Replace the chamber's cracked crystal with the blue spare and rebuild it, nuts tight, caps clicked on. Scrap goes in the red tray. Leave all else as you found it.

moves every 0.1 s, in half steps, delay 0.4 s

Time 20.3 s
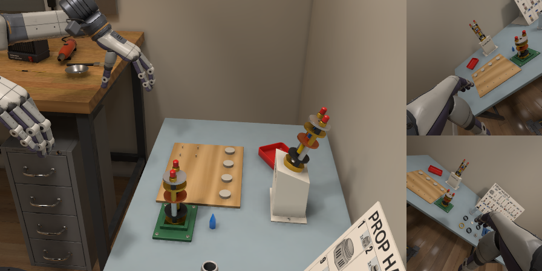C530 R420591404500600500599500489096t515488623i521606624m504606625r487607622l472604602e355579344 L448612511500600500401500511096t515512623i521394624m504394625r487393622l472396602e406593590

hold
Rm500498500
Ri498500500m500481499r500489501l500498501
Ri496500500m500456485r500458494l502476507
Ri495500500m502444462r502436467l506446496
Rm502457456r503447447l507438468
Ri498500500m502481467r502475452l504460454
Rm501495486
Rm500498493l501500485
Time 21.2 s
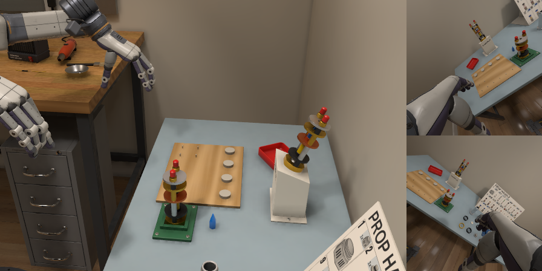C530 R420591404500600500599500489081t515488623i518606624m504563611r488565615l474579609e355579344 L448612511500600500401500511096t515512623i521394624m504394625r487393622l472396602e406593590

Rm500500495r500500498l501500497
Rl501500498 Lm500502500
Li498500500m500519499r500511501l500502501
Rl500500498 Li496500500m500544485r500542494l502524507
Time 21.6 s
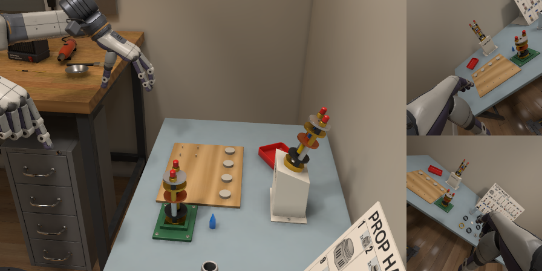C530 R420591404500600500599500489072t515488623i516605624m506544579r490540568l478539564e355579344 L448612511500600500401500511096t515512623i521394624m504394625r487393622l472396602e406593590

Rl500500498 Li495500500m502556462r502564467l506554496
Lm502543456r503553448l507562468
Li498500500m502519467r502525453l504539454
Ll501513464
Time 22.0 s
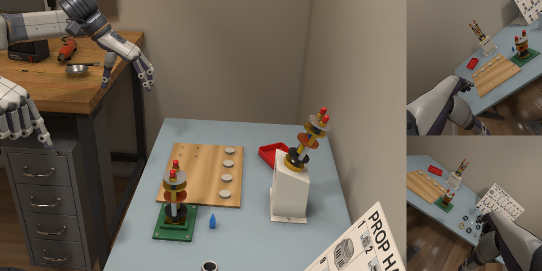C530 R420591404500600500599500489072t515488623i516605624m506544574r490540567l479539562e355579344 L448612511500600500401500511092t515512623i519394624m504414623r487408622l472401605e406593590

Lm500501493r500500492l501500485
Rt500501500i500499500 Lt500499500i499501500m500500496r500500497l501500494
Rt500512501i499489501 L500496500499500498500t500489501i499511501l501500496
L499490498500500496500t500488501
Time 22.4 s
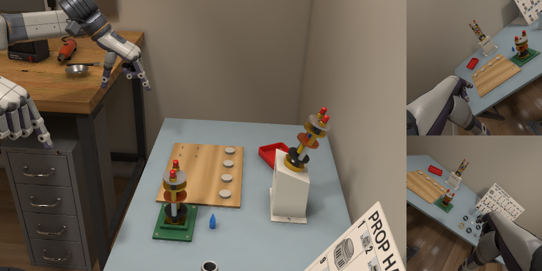C530 R420591404500600500599500489072t515488623i516605624m506544574r490540567l478539560e355579344 L448612511500600500401500511071t515512623i516396624m506456580r490460571l478462570e406593590

Rt500515501i500485501 L500480491t500485501i500515501
Rt500513500i500486500 L499472480t500487500i500513500
Rt500514500i500487500 L502466463t500487500i500513500
Rt500513500i500488500 L501466445t500487500i500512500
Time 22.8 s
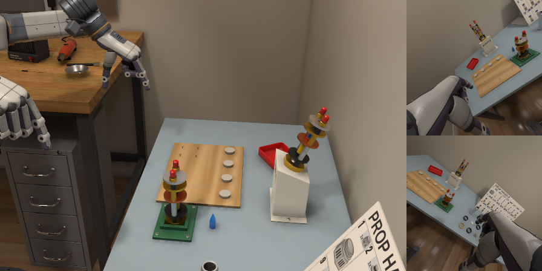C530 R420591404500600500599500489058t515497624i515596625m506544574r490540567l478539560e355579344 L448611511501600500401501511058t515504624i515404625m506456575r490460566l479461560e406593590

Rt500512500i500487500 L502468425t500488500i500512500e546470432
Rt500510500i500488500 L501474410t500490500i500512500e543452422
Rt500509500i500489500 L501478396t500491500i500512500e541446414
Rt500509500i500496500 L502484389t500491500i500505500e536442408
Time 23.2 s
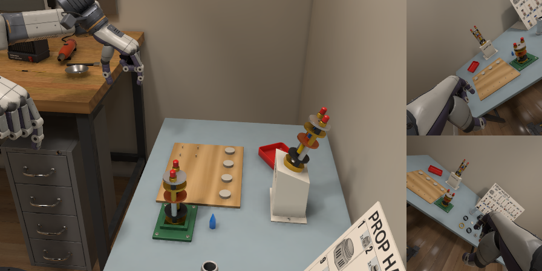C530 R420591404500600500599500489035t515512624i515581625m506544574r490540567l478539560e355579344 L448605504502600500401502511035t515488624i515419625m506456575r490460566l479461560e411590583

Rt500502500i500496500 L502492389t500492500i500505500e531456406
R500502500t500503500 L501498392t500496499i501507499m500500499r500500499l500500499e525470404
Rt500504499i500494499r500500499l501500499 L501506401t501484495i503521494m500500497r500500497l500500498
Rt501518495i502482495m500500498r500500497l501500498 L501512414t500492498i501508498m500500499r500500499l500500499
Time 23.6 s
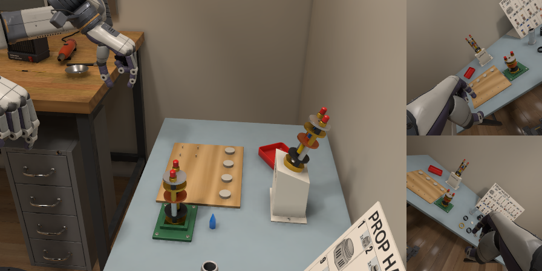C530 R420591404500600500599500489017t515524624i515568625m506544574r490540567l478539560e355579344 L449601484502600500401502511017t515477624i515432625m506456575r490460566l479461560e419580566

Rt501508498i501492498m500499500r500501499l500500499 L501518432t502481494i503516494m500500498r500499498l500499498
Rt502516495i503485495m500500498r500501498l500501498 L501522448t499508503i498488504m500500502r500500502l500500501
Rt499491503i498511503m500500502r500500501l500500501 L502522468
L501518484r500500502
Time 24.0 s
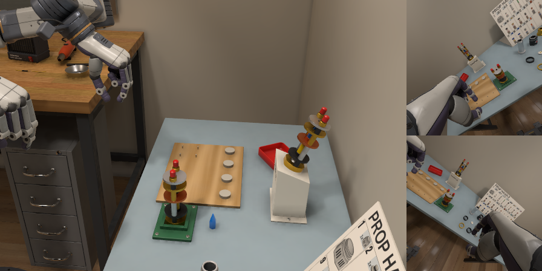C530 R420591404500600500599500489007t515531623i516561624m506544573r490540566l479539559e355579344 L449602464502600500401502511000t516464622i517447622m506456573r490460564l478461558e424576548

Rm500500502r500500502 L500512496
Ri499505501
hold
L500500500
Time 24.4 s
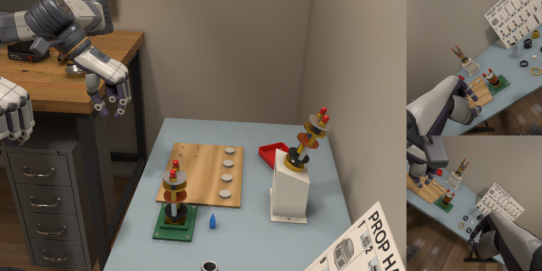C530 R420591404500600500599500489000t516536622i517557623m506544573r490540565l479539559e355579344 L449605457502600500401502511006t515469624i516438625m506456574r490460566l478461559e424577541

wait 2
R499502503503500501500
R499506507505502502500
R498510514512502505500
R496514522517504507500
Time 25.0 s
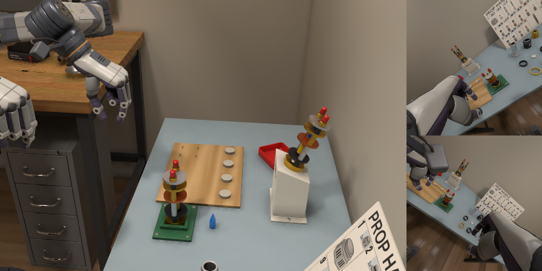C530 R420591404500600500599500489011t515528625i515565625m506544575r490540566l479539560e355579344 L449606456502600500401502511010t515472625i515436626m506456575r490460566l478461559e425578541

R495518530523506511500
R492524538530508514500
R489526544535512520500
R485526550541514524500
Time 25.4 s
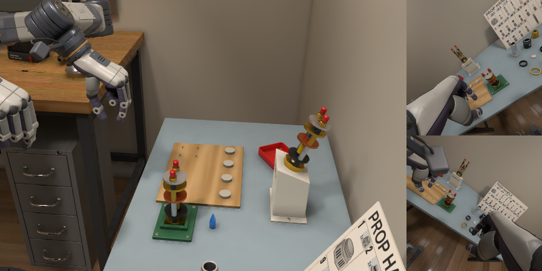C530 R420593407497600507599504488011t515528625i515565625m506544575r490540566l479539560e355580344 L449606456502600500401502511010t515472625i515436626m506456575r490460566l478461559e425578541

R483524556546518528500e507524501
R480524562550520533500e507530501
R477522565554524540500e506530504
R475516569556528548500e505526502
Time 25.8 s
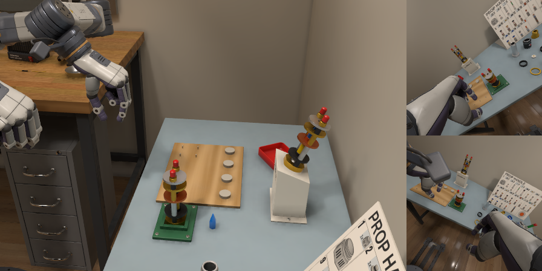C530 R417598416486594530597519483011t515528625i515565625m506544575r490540566l479539560e356582344 L449606456502600500401502511010t515472625i515436626m506456575r490460566l478461559e425578541

R475508569558534556500e505532502
R474500567559536562500e504534503
R476494564560540570500e499538503
R480488557559542580500e496538502
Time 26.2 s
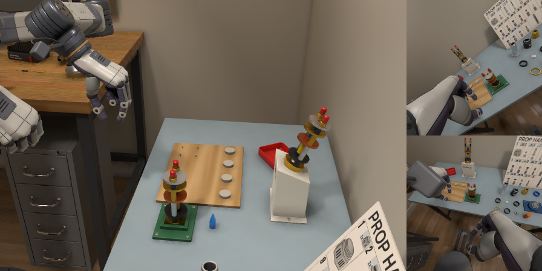C530 R412601431472571564584551481011t515528625i515565625m506544575r490540566l479539560e357588344 L449606456502600500401502511010t515472625i515436626m506456575r490460566l478461559e425578541

R486480552560544591500e495540503
R494476546558542601500e496546505
R504474534555540609500e494546505
R513472525555540618500e489544505
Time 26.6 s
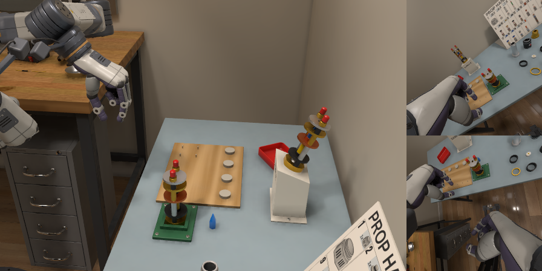C530 R407599443469531590552584489011t515528625i515565625m506544575r490540566l479539560e357593344 L449606456502600500401502511010t515472625i515436626m506456575r490460566l478461559e425578541

R525470514555536627500e484546504
R538468503558532636500e482546505
R553468489561528637500e481546507
R565472474564524631500
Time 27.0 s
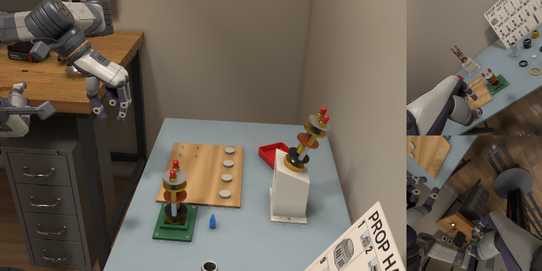C530 R408591453502474596475593526011t515528625i515565625m506544575r490540566l479539560e356604345 L449606457502600500401502511010t515472625i515436626m506456575r490460566l478461559e425578541

R577478461566520621500
R586486448565520610500
R591496440563520602500
R592510433561522597500e482524505
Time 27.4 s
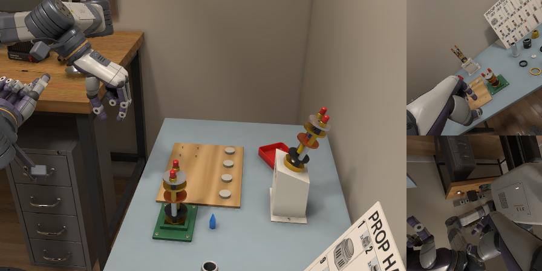C530 R420584450553464576425522563011t515528625i515565625m506544575r490540566l479539560e352612347 L449606456502600500401502511010t515472625i515436626m506456575r490460566l478461559e425578541

R589526432557520590500e484520504
R584542431553518587500e484518504
R574556433552516584500e485520505
R563568439550514585500e485520505
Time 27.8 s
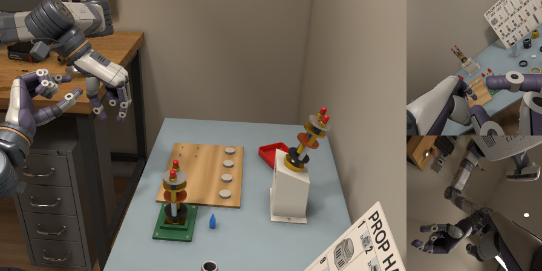C530 R439584438582487556448443564011t515528625i515565625m506544575r490540566l479539560e349618348 L449606456502600500401502511010t515472625i515436626m506456575r490460566l478461559e425578541

R550576448548512581500e485520505
R536584457546508577500
R522586469544504574500
R512584476543500572500
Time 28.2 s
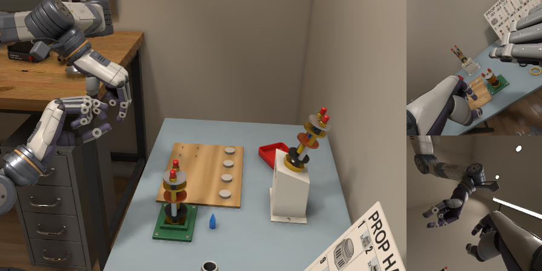C530 R454596425585520548501408539011t515528625i515565625m506544575r490540566l479539560e346621348 L449606456502600500401502511010t515472625i515436626m506456575r490460566l478461559e425578541

R503580483542498569500e487516505
R493574490540496565500e486520507
R484566499539494559500e486522507
R479558499537494555500e487512505
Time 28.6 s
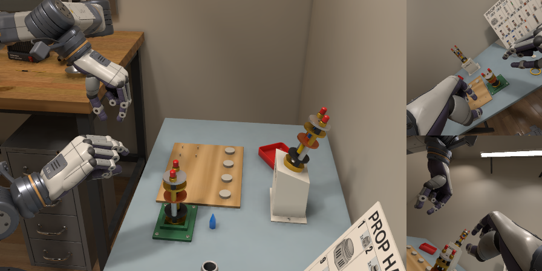C530 R459612419571544555545412512011t515528625i515565625m506544575r490540566l479539560e344623349 L449606456502600500401502511010t515472625i515436626m506456575r490460566l478461559e425578541

R477550503534494550500e488510504
R477540507532492545500
R475534508530492541500
R475526508527492536500
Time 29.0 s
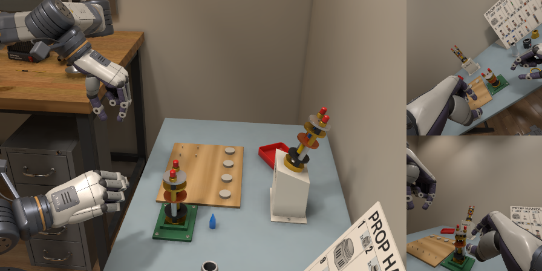C530 R455628418545553572582443491011t515528625i515565625m506544575r490540566l479539560e341627350 L449606456502600500401502511010t515472625i515436626m506456575r490460566l478461559e425578541

R477520507523492528500
R481516507519492524500
R486512507517494520500
R489506505513496516500
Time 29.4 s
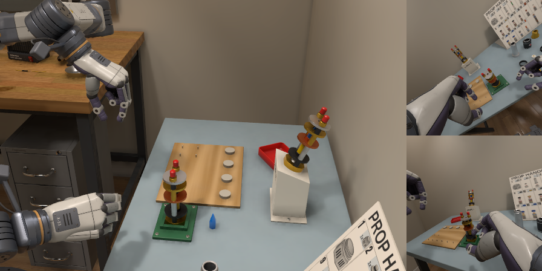C530 R450635420526547585595471487011t515528625i515565625m506544575r490540566l479539560e339628350 L449606456502600500401502511010t515472625i515436626m506456575r490460566l478461559e425578541

R491504505508498512500
R494502501505498506500
hold
R500500500500500500500
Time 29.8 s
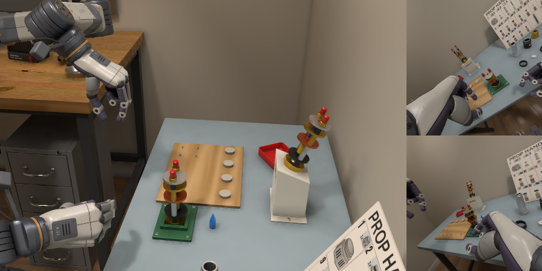C530 R446637422516539591598487489011t515528625i515565625m506544575r490540566l479539560e338629351 L449606456502600500401502511010t515472625i515436626m506456575r490460566l478461559e425578541

R500500500
hold
hold
B504500500
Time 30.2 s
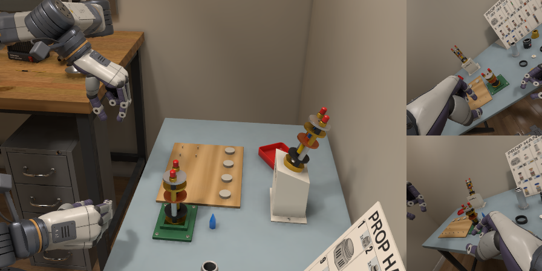C530 R445638422514537592599490489011t515528625i515565625m506544575r490540566l479539560e338629351 L449606456502600500401502511010t515472625i515436626m506456575r490460566l478461559e425578541

B515500500
B531500500
B546500500
B556500500
B558500500
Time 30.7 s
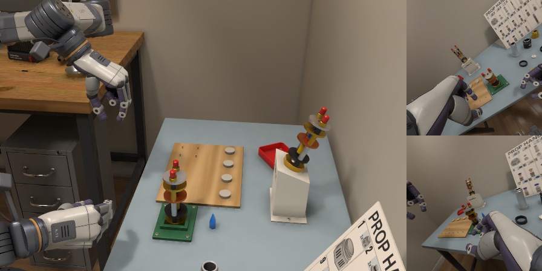C530 R445637422514537592599489489011t515528625i515565625m506544575r490540566l479539560e338629351 L449606456502600500401502511010t515472625i515436626m506456575r490460566l478461559e425578541

B554500500
B543500500
B528500500
hold
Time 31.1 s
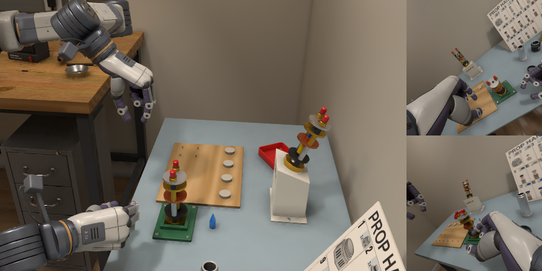C530 R465638420514537592599490489011t515528625i515565625m506544575r490540566l479539560e360629348 L469607454502600500401502511010t515472625i515436626m506456575r490460566l478461559e447578538

hold
hold
hold
hold
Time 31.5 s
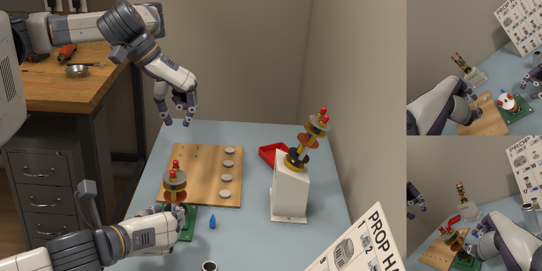C530 R482638418514537592599490489011t515528625i515565625m506544575r490540566l479539560e373629347 L486607453501600500401501511010t515472625i515436626m506456575r490460566l478461559e460578537

hold
hold
hold
R499502503 L497502495
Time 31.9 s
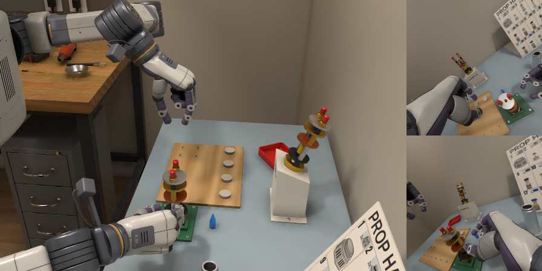C530 R480637418514537592599489489011t515528625i515565625m506544575r490540566l479539560e372629347 L484606453502600500401502511010t515472625i515436626m506456575r490460566l478461559e460578537

R501508506 L500510487e499488494
R504516512 L499520476e498480487
R504522516 L497528468e500492478
R504528525 L495542464e502510472
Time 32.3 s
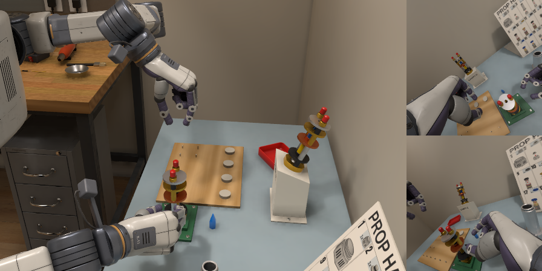C530 R480637418514537592599489489011t515528625i515565625m506544575r490540566l479539560e373629347 L484606453502600500401502511010t515472625i515436626m506456575r490460566l478461559e460578537

R504534534 L498552465
R507534539 L500550478
R506532542 L500540487
R504528543 L500524496499500498500
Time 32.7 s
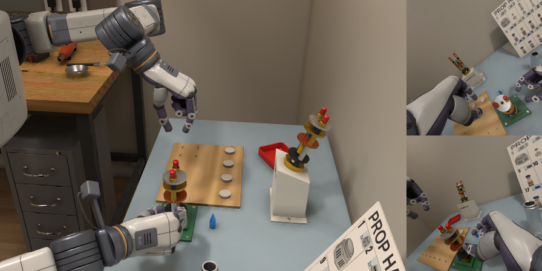C530 R481641421514537592599490489011t515528625i515565625m506544575r490540566l479539560e374631349 L484611448502600500401502511010t515472625i515436626m506456575r490460566l478461559e460577532

R505526545 L499516498
R504520538 L500508500
R505514531
R502510521
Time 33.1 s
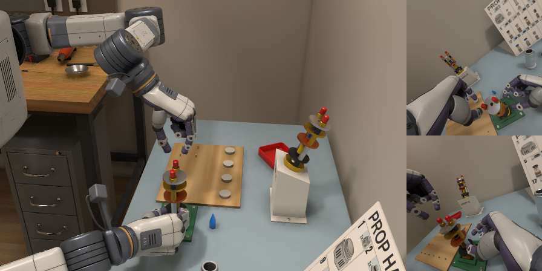C530 R482647429514537592599490489011t515528625i515565625m506544575r490540566l479539560e377636352 L484620443502600500401502511010t515472625i515436626m506456575r490460566l478461559e460581529

R503506514
hold
L500500500
R500502500t498499500
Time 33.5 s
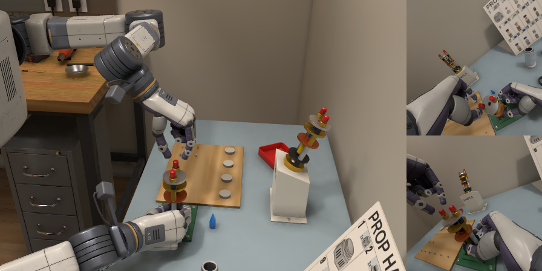C530 R483651436514537592599489489011t515528625i515565625m506544575r490540566l479539560e380638355 L484621443502600500401502511010t515472625i515436626m506456575r490460566l478461559e460581530

hold
Rt497499500
R500504500
R500510500t496498500
R500514500
R500516500
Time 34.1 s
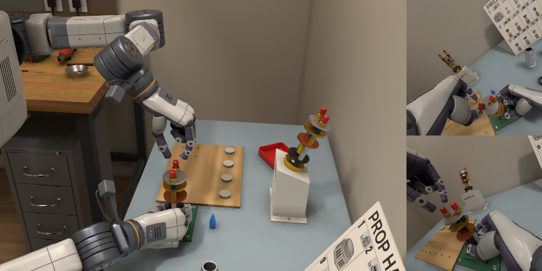C530 R483652437514537592599490489011t517529624i515565625m506544575r490540566l479539560e380639355 L484621443503600500401503511010t515472625i515436626m506456575r490460566l478461559e460581530

R501518502t493497500
R501520502t492497500
Rt490497500
R499522503t489497500i499502500
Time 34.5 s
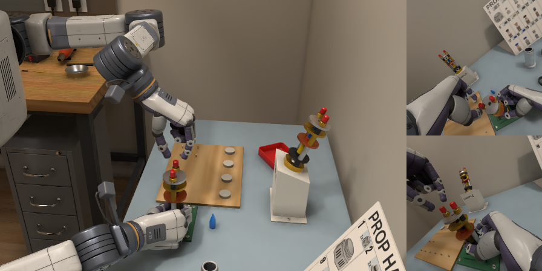C530 R483652437514537592599489489010t519529624i515565625m506544575r490540566l479539560e380639355 L483621443503600500401503511010t515472625i515436626m506456575r490460566l478461559e460581530

Rt488497500
R499524503t486497500
Rt485496500
Rt484496500i498502501
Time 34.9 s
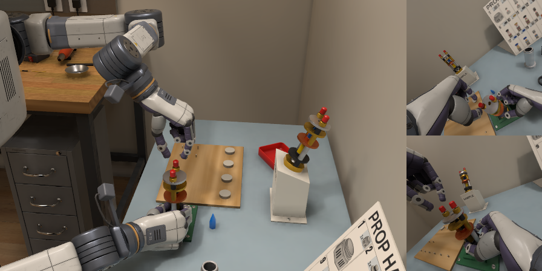C530 R483653437515536592599489489010t520529624i516565625m506544575r490540566l479539560e380640356 L483621443503600500401503511010t515472625i515436626m506456575r490460566l478461559e460581530

R501524502t483496499
Rt482495499
Rt481495499
Rt480495499 L504504500
Rt479495499i497503500 L504508500
Rt478495499 L506512499
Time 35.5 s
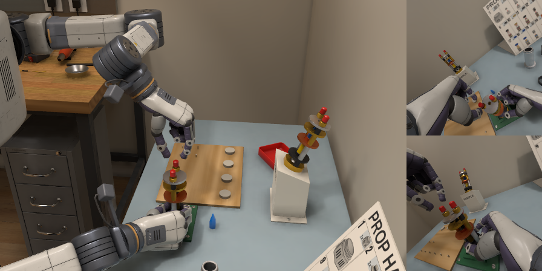C530 R483652437515536592599489488010t520529624i516565626m506544574r490540566l479539560e379640356 L483621443503600500401503511010t515472625i515436626m506456575r490460566l478461559e460582530

Rt478495498 L505516497
Rt477495498i498503500 L505520497
Ri498503500 L504520498
Rt476495498 L504518500
R501524502t475494497 L504514500
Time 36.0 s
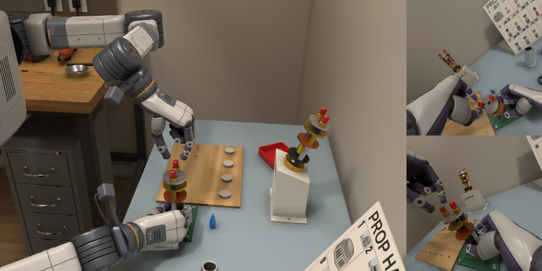C530 R483652437515535592599489488010t519529624i515565625m506544574r490540566l479539560e380640356 L483622443503600500401503511010t515472625i515436626m506456575r490460566l478461559e460582530

Ri498503500 L506512499
Rt474494497
Rt483497499i499500500
Rt494508498i501490498m500500498r500500498l500500499
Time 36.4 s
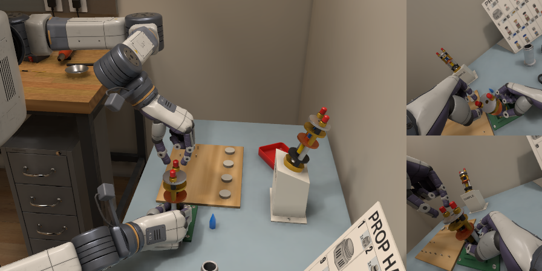C530 R483652437515535592599489489011t518529624i515566625m506544575r490540566l479539560e380640356 L483626443503600500401503511010t515472625i515436626m506456575r490460566l478461559e460584530

Rt498518495i504479494m500500497r500500497l501500497 Lt500494500i500506500
Rt499527490i505472489m500500497
R500522500t498520493i503480492m500500497r500500497l501501497 Lt500494500i500507500
Rt495514496i500486495m500500497r500500497l501501497 Lt500495500i501507500
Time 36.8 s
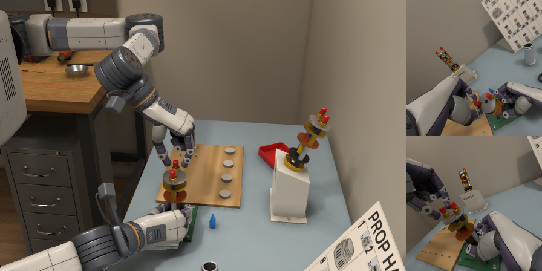C530 R483652437515536592599489489011t519529624i515567625m506544574r490540566l479539560e380640356 L483626443503600500401503511010t515472625i515436626m506456575r490460566l478461559e460585530

R498522501t494509498i500490497m500500497 Lt500499500i501507500
R500524500t493506498i499494498m500500497r500500497l500500498 Lt500497499i501505498
Rt495504499i500496499m500500497l500500498 Lt501492497i502509496m500500498r500500498l501500499
Rt494502500i499498500m500500497r500501497 Lt501486495i502512494m500500497r500500497l501500497
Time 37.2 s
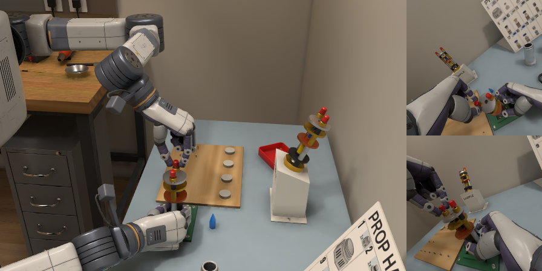C530 R483653437515536592599488489005t522533623i517561624m506544570r490540562l479540556e380640356 L483626443503600500401503511002t515466625i516442626m506456575r490460566l478461559e460585530

Rt494501500i499499500r500501499l500501499 Lt501485495i502513494m500500497
Rt494500500i499500500m500501500l500501500 Lm500500497r500500497
Ri498500500m500500502r500501502l500500502 Lt501487496m500500497r500500497l501499497
Rt493499500i498501500m500500503r500500503 Lm500500497
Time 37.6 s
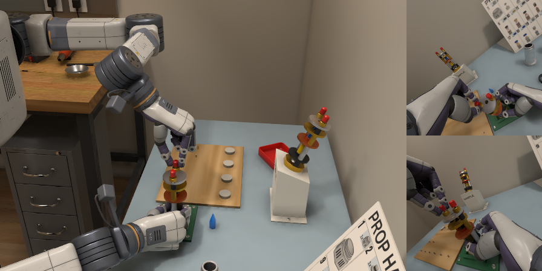C530 R483653437515536592599488489006t522531623i517562624m506544567r490540559l479540554e379640356 L484626443503600500401503511001t515466625i516444627m506456574r490460565l479461559e460584530

Rm500499503l500499503 Lm500500497r500500497
Rt493498500m500500503r500499503 Lm500500497r500499497l500500498
hold
Rt494501500i499499500 Lt502488496m500500497r500499497l500500498
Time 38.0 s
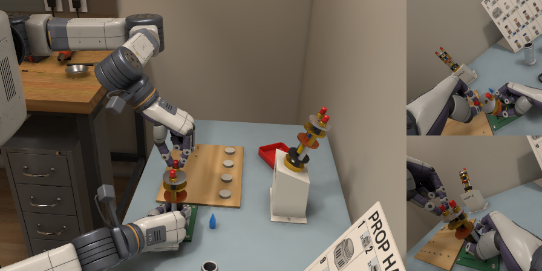C530 R483653437515536592599488489007t522531624i517562625m506544568r490541560l478540554e379640356 L483626443503600500401503511000t515465624i516444626m506456569r490460561l479460555e460585530

Rt494505499i499495499m500500499r500501499l501500499 L505502497
Rt495509498i500492498m500500497r500500497l501501498
Rt494508498 Lt502487496m500500497r500499499l500499499
Rt494505499i499494499m500500497r500500497l500501498
Rt494503499i499496499m500500497r500500497l500500498
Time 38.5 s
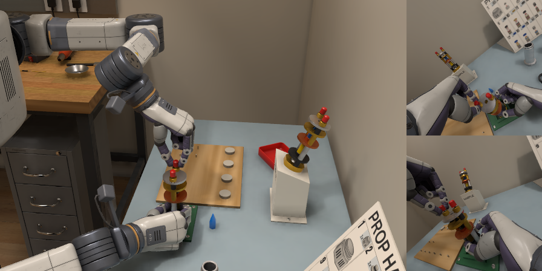C530 R483653437515536592599488489007t522531624i517562625m506544570r490540563l478540556e379640356 L484626443503600500401503511000t515465624i516444626m506456565r490459557l479460552e460585530

R499524503t493501500i498499500r499501498l500500498 Lt502485495i503515494m500499499r499499499l500499499
Rt493500500i498500500m500500501r499501500l501500500 Lt502483494i503517493
Rt493499500r500501502l500500502 Lr499499499
Ri498501500m500500504r500500503l500499503
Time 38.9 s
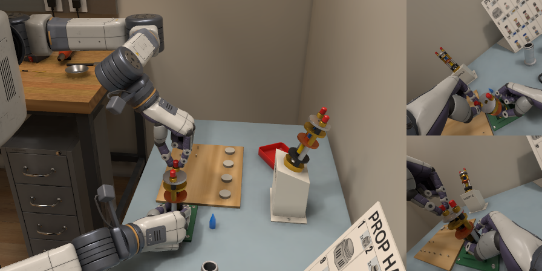C530 R483653437515536592599488488007t522531624i517562625m506544566r491541559l479541554e379640356 L484626443503600500401503511000t515465624i516444626m506456563r490458557l478459551e460585530

R500526500r500500503 Lt503483494r500499500
Rt493498500m500500503r500499503l501499502
Rt494500500i499500500m500500502
Rt494503499i499497499m500500501r500500499
